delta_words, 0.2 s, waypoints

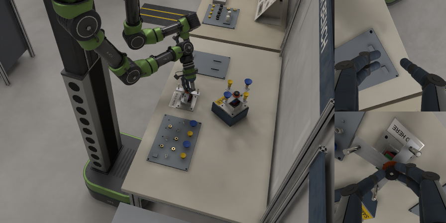R 123 1257 1229, 0 100 1, -44 -1 90, 18, tips 0 -17 145, 12 17 146, -12 19 147. L 99 1254 1576, 0 100 0, -67 0 75, 36, tips 0 27 145, 12 -26 147, -12 -26 146. Base. Camera 1374, 1 76 65, 100 -1 0

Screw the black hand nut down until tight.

R left 1 tipnear 1 cw 31 close 14t500510497i500492497m500488496 L right 0 close 1t500500500i500500500m500500500 B500500500
